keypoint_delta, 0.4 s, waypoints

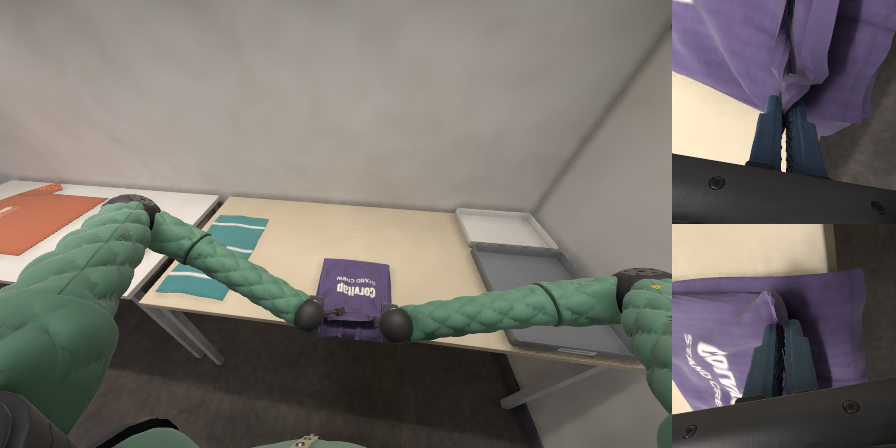R 168 770 364, 5 89 46, -11 46 -88, 5. L -62 771 394, 7 88 46, -12 47 -88, 6. Base. Camera 823, 0 66 75, 100 0 0

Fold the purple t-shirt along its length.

R502480520499506489500500496 L503480520498504488499502497 B500500500
